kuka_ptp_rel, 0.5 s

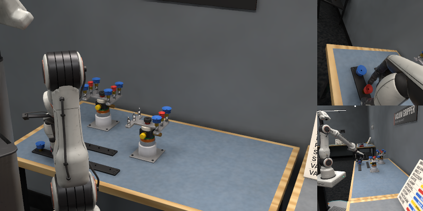R joints -66 0 129 -5 16 -3, 248 484 39, 0 0 -100, 41 91 0, 24, tips 21 35 177, 21 99 178, 9 61 106, -14 57 94, -30 56 85. Torso joints 405. Camera -455 -955 917, 60 69 -41, 76 -65 1

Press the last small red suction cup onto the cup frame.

GRIP(3.2)
SET_thumb({thumb_x -0.5, thumb_y 14.3, thumb_z 0.0})
SET_index({index_x 1.4, index_y -14.3, index_z 0.2})
